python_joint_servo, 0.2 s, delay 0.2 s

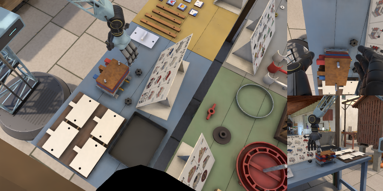R joints -26 44 7 95 -9 39 41, 685 361 143, 4 0 -100, 100 -8 3, 133, tips 0 -78 176, 30 78 178, 0 78 178, -30 78 178. Torso joints 580. Base. Camera 1105 -264 1222, -16 38 -91, 89 45 3
arm.servo_j([-0.447, 0.772, 0.115, 1.659, -0.150, 0.686, 0.723])
arm.gripper.move(0.133)
arm.move_thumb(0.000, -0.078, 0.176)
arm.move_index(0.030, 0.078, 0.178)
arm.move_middle(0.000, 0.078, 0.178)
arm.move_ring(-0.030, 0.078, 0.178)
torso.move(0.580)
base.move(0.000, 0.000, 0.000)

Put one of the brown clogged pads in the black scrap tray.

arm.servo_j([-0.347, 0.705, 0.118, 1.775, -0.147, 0.648, 0.632])
arm.gripper.move(0.152)
arm.move_thumb(0.000, -0.091, 0.177)
arm.move_index(0.030, 0.089, 0.178)
arm.move_middle(0.000, 0.091, 0.178)
arm.move_ring(-0.030, 0.091, 0.178)
